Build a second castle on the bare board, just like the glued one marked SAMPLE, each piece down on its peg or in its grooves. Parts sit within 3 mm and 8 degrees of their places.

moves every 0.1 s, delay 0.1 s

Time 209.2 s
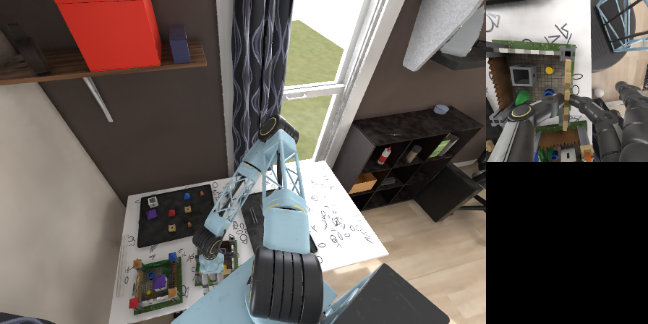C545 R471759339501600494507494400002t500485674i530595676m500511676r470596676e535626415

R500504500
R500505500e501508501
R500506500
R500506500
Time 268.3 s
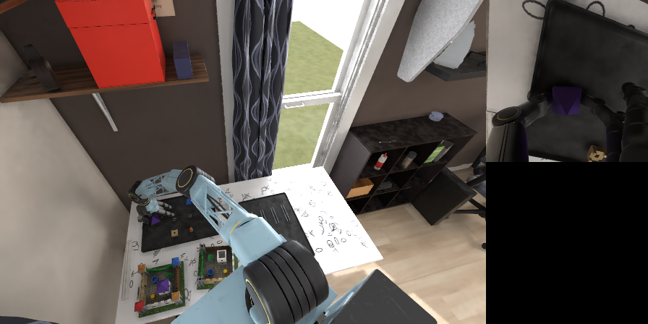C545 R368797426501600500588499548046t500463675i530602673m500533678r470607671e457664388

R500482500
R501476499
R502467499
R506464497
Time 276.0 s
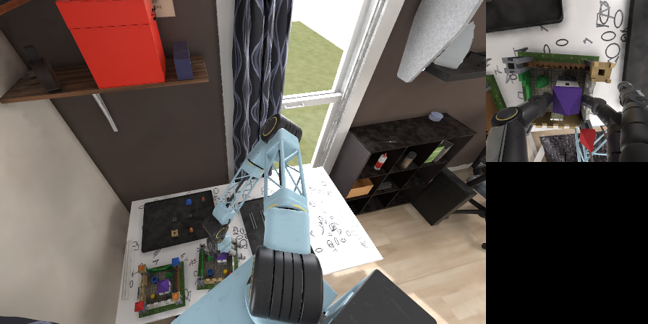C545 R475778366502600499600498508052t500461675i530599675m500536678r470608671e537625415

Rt500494500i500515491m500507500r500511492
Ri500515489r500508494
Ri500512490r500506495
Ri500509492r500505496
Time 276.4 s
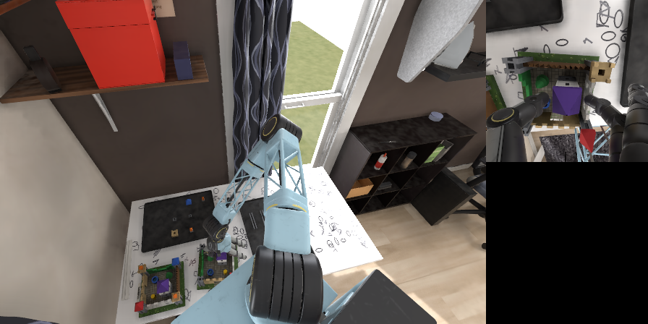C545 R475778366502600499600498508065t500454675i530616664m500543678r470616664e537625415

R500496500i500506495r500505496
R500491500i500503497
R500484500i500502499r500505495
R500477500r500504496
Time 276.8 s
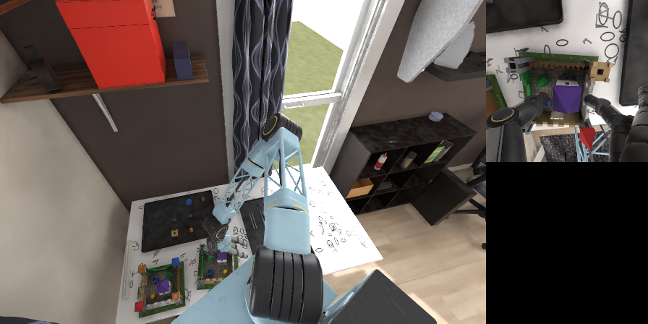C545 R475776366502600499600499508066t500454675i530624657m500543678r470621661e537621415

R500475500r500504496
R500478500r500503497e503480498
R500486500
hold
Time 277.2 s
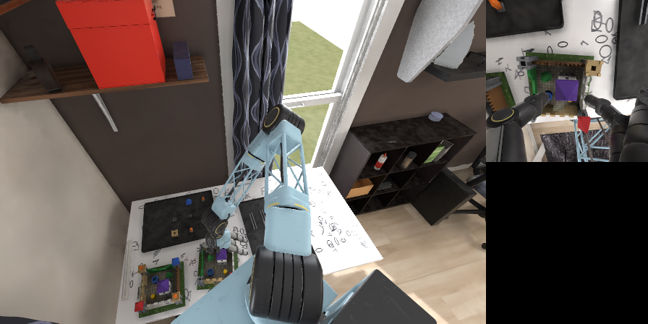C545 R475766366502600499600499508066t500454675i530625657m500543678r470620661e539613414

Rr500503497
Rr500503497
Rr500503497
R498498502r500503497
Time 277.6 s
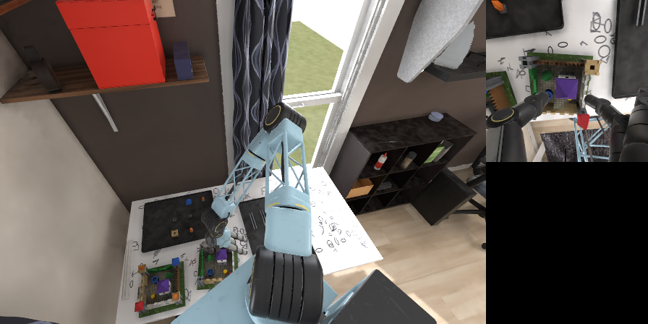C545 R475765366502600499600499508066t500454675i530624657m500543678r470617664e538613414

R494497505
R488496508r500505496
R483496511r500506495
R476498514500497500500
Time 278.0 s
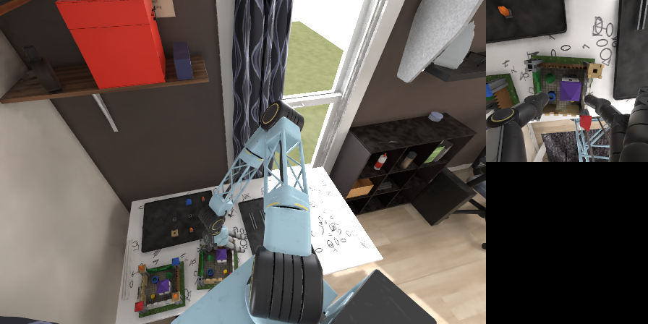C545 R470764369502600499600498508066t500454675i530624657m500543678r470618663e534610414

R471501517500494500500r500505496e473495501
R469503516500490500500r500505496
R472503514500486500500r500505496
R475503512500484501500r500503497
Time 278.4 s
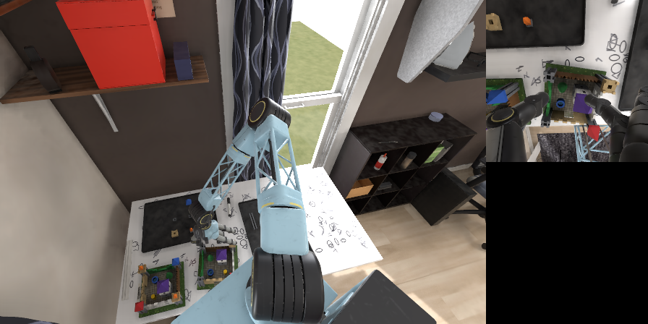C545 R458765376502600499597498522066t500454675i530624657m500543678r470623659e521607414

R477503511500483501500t500500501m500499500e476497498
R479503510500483500500
R480503509500483500500
R480503509500484501500t500502500m500497500
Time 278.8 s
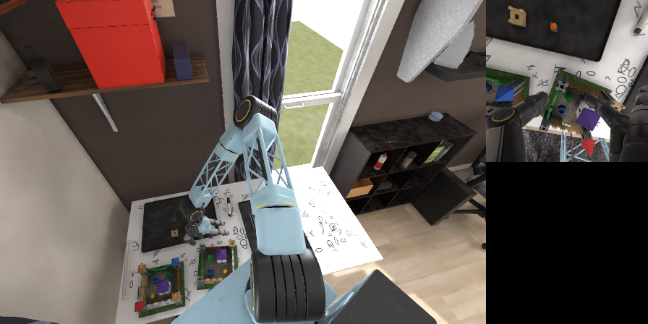C545 R448766380502600499588499547065t500454676i530624657m500543678r470624657e510605413

R482503509500484501500t500501500m500499500
R483502508500483500500t500502500m500498500e483500497
R483502508500483500500t500505499i500499501m500493499r500497502
R483502508500484500500t500502500i500500499m500499500r500501500
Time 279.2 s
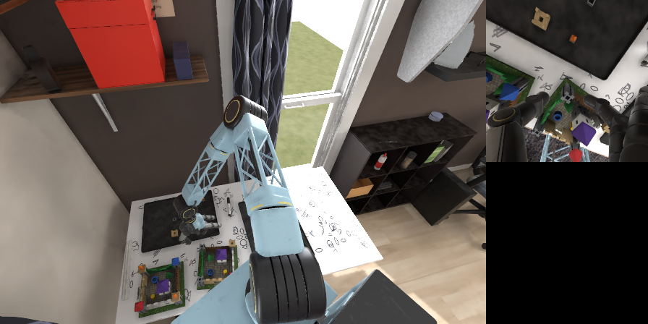C545 R441767384502600499574499567060t500456676i530624658m500540678r470624658e502604412

R483502508500484500500r500501499
R483503508500484500500t500501500i500502498
R484503508500484501500t500501500m500500501
R484503508500484501500t500502500i500504496m500497500
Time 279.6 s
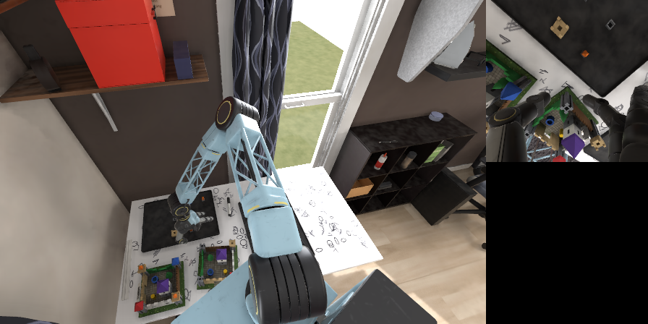C545 R433768388502600499555500583059t500458676i530621660m500540678r470624657e496605411

R483503507500483500500t500501500m500499500
R482503507500483500500i500504496
R482503508500484500500t500501500i500504496m500499500
R483502509500484501500t500502500i500504496m500497500
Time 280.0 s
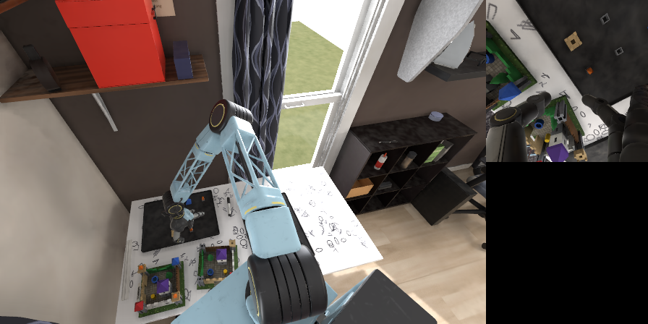C545 R426770391502600499533500595057t500459676i530621661m500538678r470624657e491607410

R483502509500484501500t500501500i500504496m500499500
R482503509500484500500t500501500m500498500
R481503508501484500500t500505499i500503497m500493499r500498502
R479503510501483501500t500502500i500505496m500499500r500501500
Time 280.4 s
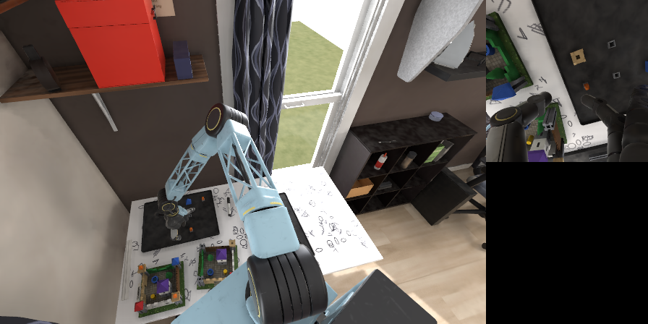C545 R418771395502600500508500600051t500460676i530619662m500535678r470624657e487611409

R479503511500483501500t500503499i500505496m500496499r500500501
R478506511500484500500t500501500i500504497m500502500r500501499
R476510512500484500500i500503497
R477517510500487500500r500501499
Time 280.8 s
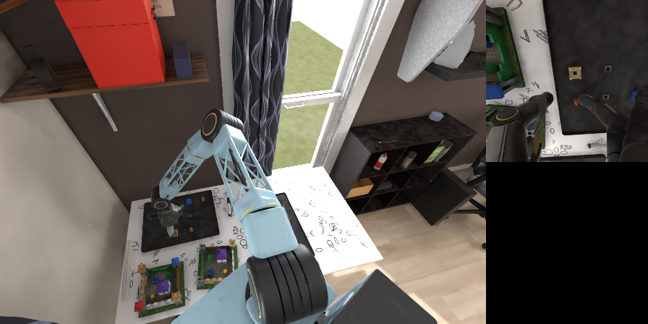C545 R408774400501600500483501599048t500463675i530622659m500534678r470622659e483617408

R482525509500491501500i500503497r500504497
R489528506501495501500i500504496
R496526503r500501498
R499519500
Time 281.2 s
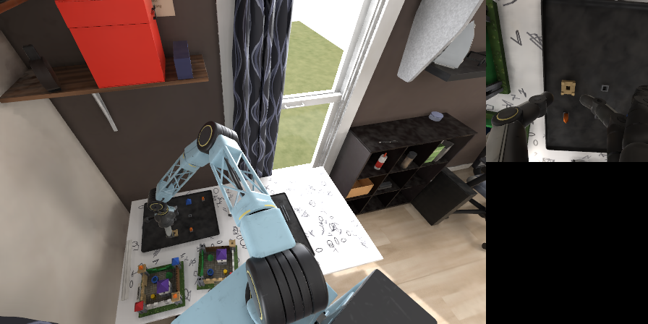C545 R403785402501600500474500597049t500463675i530622660m500535678r470625657e479629407

R500513500i500503497
R500507500r500501500
R500503500500500500500r500500501
Rr500500501
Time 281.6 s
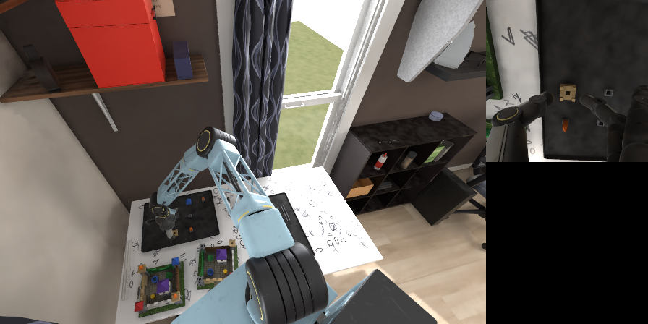C545 R402789402501600500474500597049t500463675i530621660m500535678r470626656e478632406

Ri500503497
hold
Rr500501499
Ri500503497
hold
Ri500505495
R501501500t500501500m500498500r500501499
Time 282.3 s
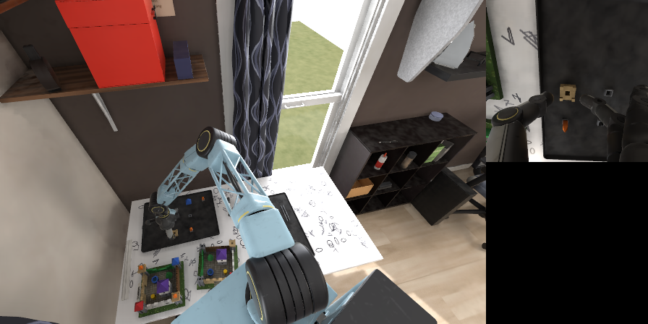C545 R402788402501600500474500597049t500463675i530619662m500535678r470623658e478632406

R501504501t500499500m500501500
R501508501t500500501m500499500r500502498
R502512501t500505500i500504496m500493499r500501499
R502514501t500510498i500501500m500485497r500497502
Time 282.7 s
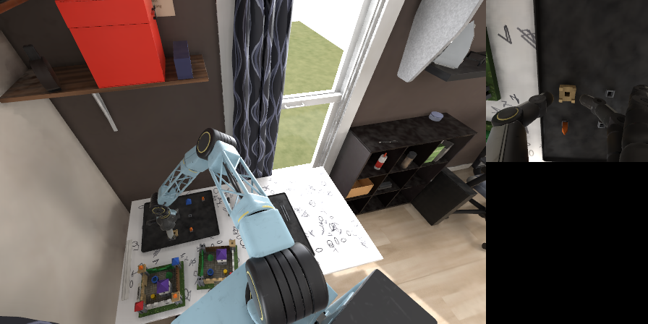C545 R403792403501600500474500597046t500463676i530619662m500533678r470622659e478635406

R501513501t500501500i500506495m500500501r500502498
R500511500i500505496r500505496
R500507500i500504496m500508502r500508493
R500504500i500502498r500504496
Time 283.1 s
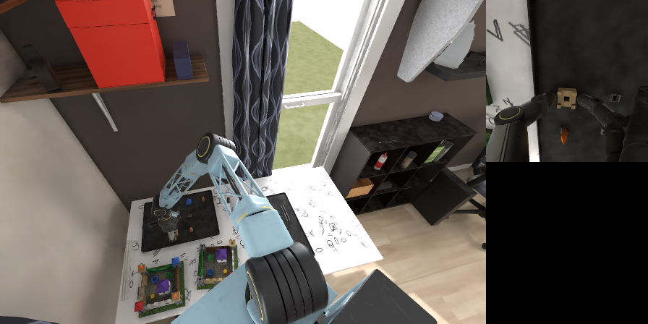C545 R403796403501600500474500597043t500466676i530623658m500532678r470624658e477639405

hold
R500500500500501500500
Rt500502500m500497500
Ri500499500m500495499
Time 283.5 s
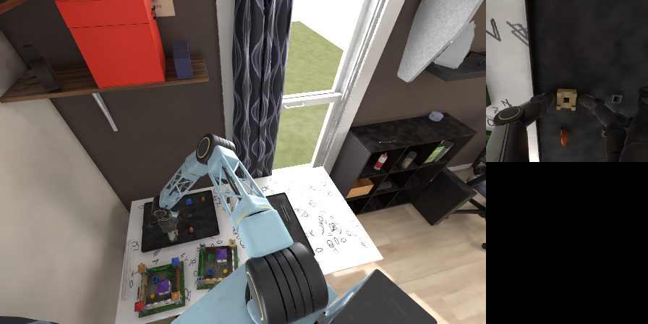C545 R403797403501600500475500597044t500465676i530625657m500533678r470624657e477639405

Rt500501500i500500499m500499500
Rt500501500i500501500m500498500
Rt500505499i500499502m500492498r500497503
Rt500502500i500501500m500498500r500501500
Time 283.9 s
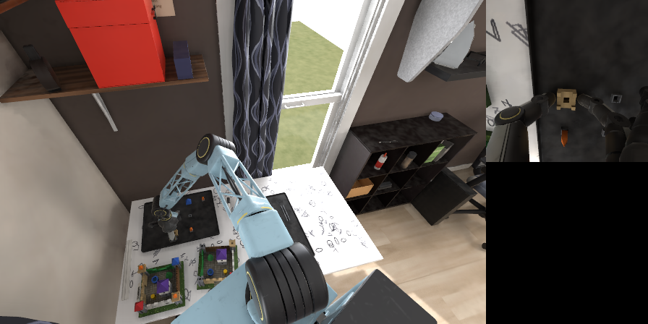C545 R403797403501600500475500597037t500467676i530625657m500528678r470624657e477639405

Rt500504500m500497500
Rt500504500m500497501
Rt500504500
Rt500501500m500498500
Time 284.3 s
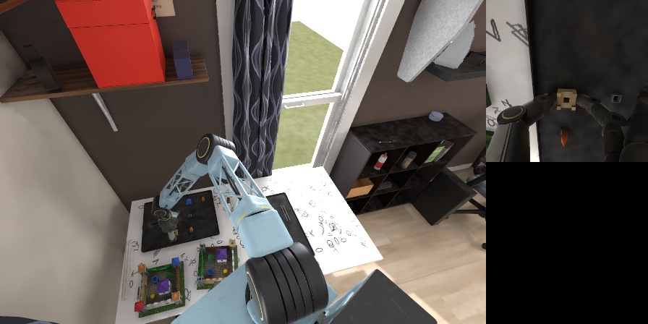C545 R403797403501600500475500597031t500471676i530625656m500525678r470624658e477639405

Rt500505499i500497502m500491497r500499501
Rt500510497i500493506m500483494r500495504
Rt500513496i500493506m500480492r500491507
Ri500492506r500492506
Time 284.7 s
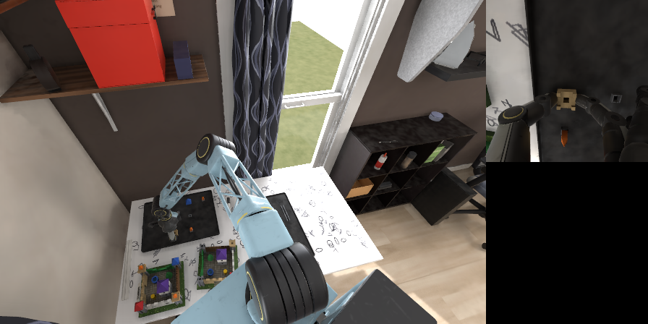C545 R403797403501600500475500597029t500472676i530620661m500524677r470618662e477639405

Rt500514496i500492506m500480493r500492506
Ri500492506r500492505
Ri500492505r500492505
R501498500i500492505r500492505
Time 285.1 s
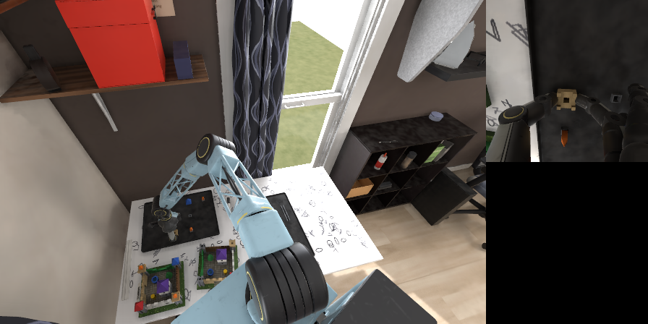C545 R403797403501600500475500597028t500472676i530610669m500524678r470608669e477639405

R501494500i500492505r500492505
R500488500t500513496i500492505r500492504
R500481500
R500474500i500497501r500496502
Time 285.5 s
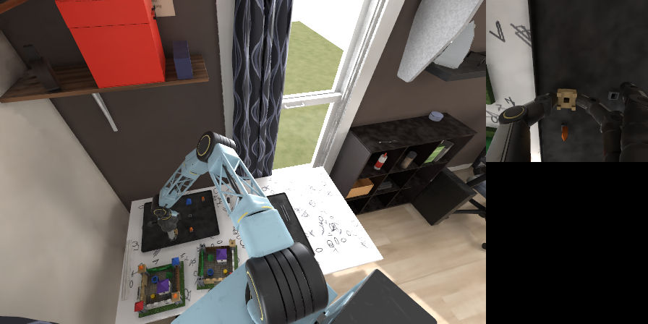C545 R403792403501600500475500597028t500472676i530600674m500524678r470599675e478635406

R502467498r500496502
R506464493i500499500
R514468483500501500500i500497501
R523476475500502500500i500496502
